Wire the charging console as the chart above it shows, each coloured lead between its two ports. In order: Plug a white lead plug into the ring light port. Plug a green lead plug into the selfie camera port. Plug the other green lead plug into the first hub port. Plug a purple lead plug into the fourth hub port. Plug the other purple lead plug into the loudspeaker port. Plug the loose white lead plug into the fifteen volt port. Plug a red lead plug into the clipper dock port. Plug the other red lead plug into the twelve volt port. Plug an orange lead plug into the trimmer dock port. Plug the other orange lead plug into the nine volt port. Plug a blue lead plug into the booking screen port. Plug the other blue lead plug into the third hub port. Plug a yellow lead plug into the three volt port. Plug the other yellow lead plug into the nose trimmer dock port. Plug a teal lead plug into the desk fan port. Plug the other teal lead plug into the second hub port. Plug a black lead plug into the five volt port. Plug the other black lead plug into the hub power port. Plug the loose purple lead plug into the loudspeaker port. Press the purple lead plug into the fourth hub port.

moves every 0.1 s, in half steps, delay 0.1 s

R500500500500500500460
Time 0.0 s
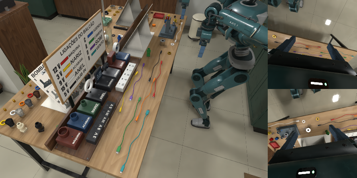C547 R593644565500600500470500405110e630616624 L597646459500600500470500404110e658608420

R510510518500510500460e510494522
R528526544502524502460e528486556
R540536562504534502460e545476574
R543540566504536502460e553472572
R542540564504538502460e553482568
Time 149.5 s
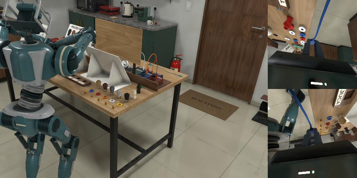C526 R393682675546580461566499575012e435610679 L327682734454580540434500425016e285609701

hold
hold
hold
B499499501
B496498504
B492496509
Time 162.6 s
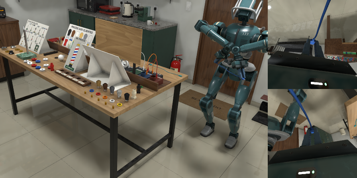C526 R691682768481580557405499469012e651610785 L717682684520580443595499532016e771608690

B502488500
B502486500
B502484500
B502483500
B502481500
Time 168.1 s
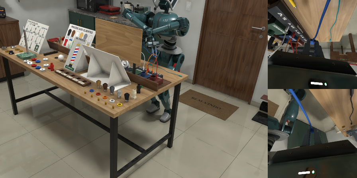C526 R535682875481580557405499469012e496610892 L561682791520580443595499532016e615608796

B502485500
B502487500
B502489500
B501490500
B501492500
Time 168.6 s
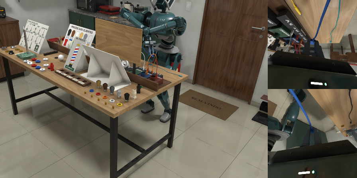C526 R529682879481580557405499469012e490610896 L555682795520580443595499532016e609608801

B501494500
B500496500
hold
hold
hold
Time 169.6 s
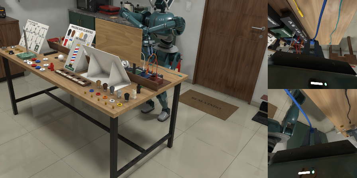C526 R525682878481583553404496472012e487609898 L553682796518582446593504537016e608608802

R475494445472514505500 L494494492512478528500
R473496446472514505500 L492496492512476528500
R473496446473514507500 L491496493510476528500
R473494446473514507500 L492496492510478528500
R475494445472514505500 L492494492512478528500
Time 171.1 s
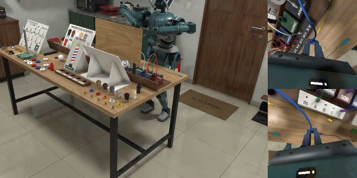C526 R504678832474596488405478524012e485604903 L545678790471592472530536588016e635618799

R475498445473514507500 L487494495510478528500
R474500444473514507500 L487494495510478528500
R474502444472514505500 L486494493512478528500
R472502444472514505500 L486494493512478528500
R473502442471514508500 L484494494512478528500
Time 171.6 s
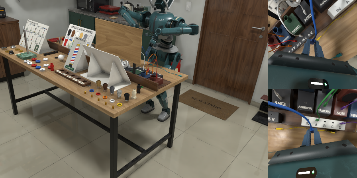C526 R497678817467589468411481541012e486606901 L542676788454585473501531595016e641622799

R473500442471514508500 L486494493512476528500
R473498442472514505500 L486494493510476528500
R471498443472514505500e517514478 L484492494510478528500
R471498441473514507500 L484492494512478528500
R473500440473514507500 L484492494512478528500
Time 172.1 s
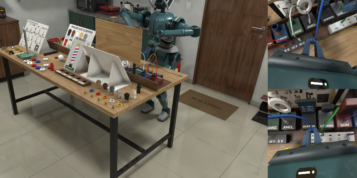C526 R490678801456576451418489557012e490610896 L537675786439573469474518595016e645626800

R471504443472512505500 L484490494510478528500
R474508448474512506500 L486492493509480527500
R479526461480510504500 L489494494509484520500
R487546473486506504500 L492496497505488513500
R494558485 L496498500502494506500
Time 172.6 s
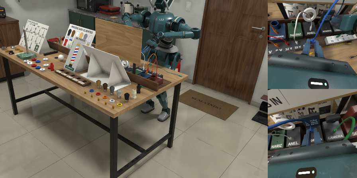C526 R483682787447562442425499567012e495619889 L534673785430562464455501589016e647630800

R500556496498502501500
R502542499
R500524500
R499512503
hold
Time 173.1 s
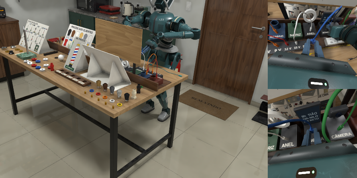C526 R483693786446560441426500567012e497628886 L534673785430561463453500588016e647631800

hold
R500500500
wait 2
R500508500
R499516498
R499518498
R500514500e496518502
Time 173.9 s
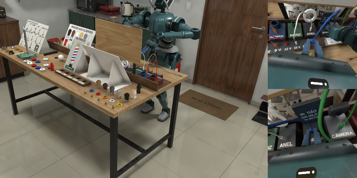C526 R483695786446560441426500568012e498630886 L534673785430561463453500588016e647631800

R503512501e496516502
R498512501e499510503
R501518502e502510499
R501522502e502514499
R501528502 Le500496500
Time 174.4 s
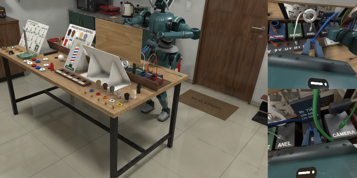C526 R483698786446559440426500567012e497633886 L534672785430561463453500588016e647631800

R502530504
R502526504
hold
R501518502
R500510500
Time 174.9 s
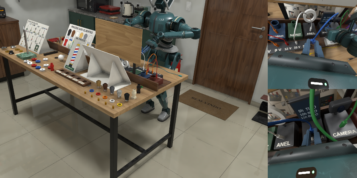C526 R483698786445558440426500567012e498634885 L534672785430561463453500588016e646630800

R498502501
R498496501
hold
hold
R500496500498500501515
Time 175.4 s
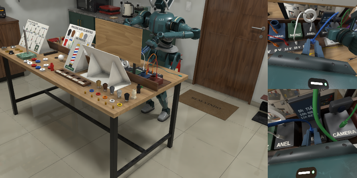C526 R483698786447561441426500567012e497633886 L534673785430561463453500588016e647630800

hold
L500500500
hold
R502496504
R514476518
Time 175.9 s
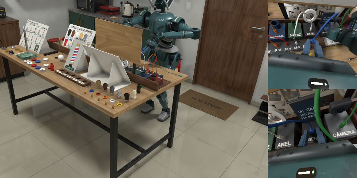C526 R483698786446560441426500567027e497633886 L534673785430561463453500588016e646630800

R528452531
R536434539
R536426544
R534428551502496499500e475432534
R536434559502490499500e472432542
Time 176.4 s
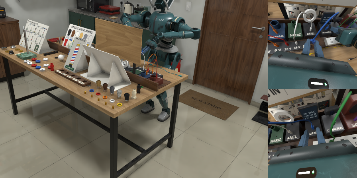C526 R491683796447560440426500567027e492621891 L534673785430561463453500588016e646630800

R537444571500484500500e463438557
R534454581500478500500e460446565
R533462584502476499500e460454571 L498500501
R529464583502478499500e462460575 L493500505500498500500
R511472582500480500500e462472579 L477502518500496500500
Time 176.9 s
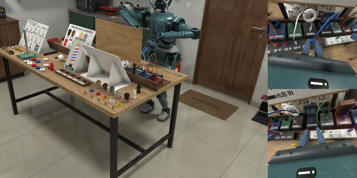C526 R499669816458560432415500553027e482605906 L533673785430561463453500588016e646630800

R485482578500484500500e460480586 L460506534500494500500
R457492572502488499500e460492595 L442508548500490500500
R438496569502492499500e461502603 L431510557500488500500
R430498566500494500500e465510608 L424512562500486500500
R428500565500494500500e468526614 L423510565498486501500
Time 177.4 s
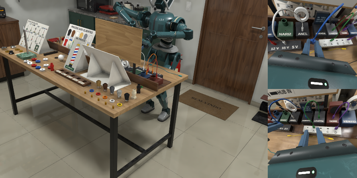C526 R490665836466560427409500542027e471601931 L519675796433561457446500584016e630632797

R428500565502494499500e472542618 L425510564498488501500
R428502565502494499500e479554620 L423512565500488500500
R428500565500492500500e492556616 L423512565500486500500
R427502568500494500500e504550613 L424510567500486500500
R428502567500494500500e515548602 L426510566500488500500
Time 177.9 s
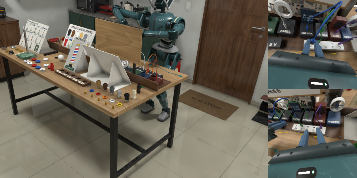C526 R471665854471560425407500536027e465612962 L498678814439561449436500576016e598635801

R429500564500494500500e521548591 L425510564500488500500
R429500563500494500500e525540581 L424512562501488502500
R432502559501494502500e525536565 L425514560501488502500
R445500549501494502500 L432520544500490500500
R459500537500496500500 L437526526500494500500
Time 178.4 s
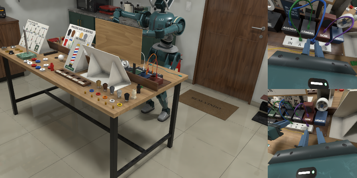C526 R452665871475560424405500531027e470624986 L478681830446561442427500568016e571639818

R477500518 L445536504
R490500507 L453542487
R498500501 L466544482
L479542487498500501500
L491532493
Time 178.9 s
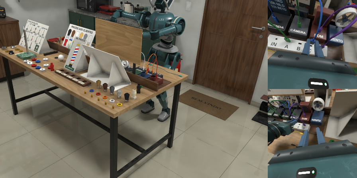C526 R447665875476560424405500530027e473627991 L465691830447561441425500567016e561644830

L497520497
L499510498
L500506500
hold
hold
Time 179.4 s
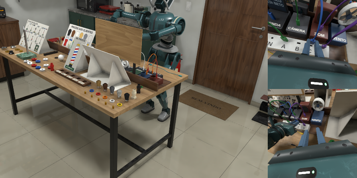C526 R447665875476560424405500530027e473627991 L464696830447561440425500566016e560647832

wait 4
L501500497
hold
L500500500
hold
L500502500
L501510502
L502516504
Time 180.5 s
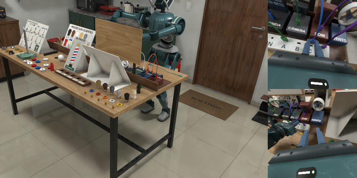C526 R447665875476560424405500530027e473627991 L464696829447561441425500567016e560647832

L501516502
L500514500
L500512500e500494500
L500512500e498490501
L501518502e499494503
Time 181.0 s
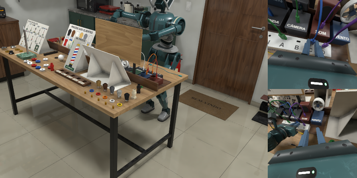C526 R447665875476560424405500530027e473627991 L464699830447560440425500567016e560648832

L503524501502500499500e496502506
R500502500 L503528501e500506504
L503532503
L503528503
L503526503
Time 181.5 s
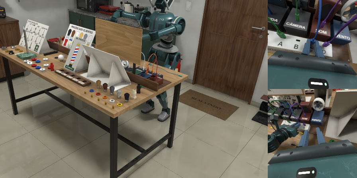C526 R448665875476560424405500530027e473627991 L464701830445558439425499567016e560648833

L503520501
L502510499
L501504497
L499498498
hold
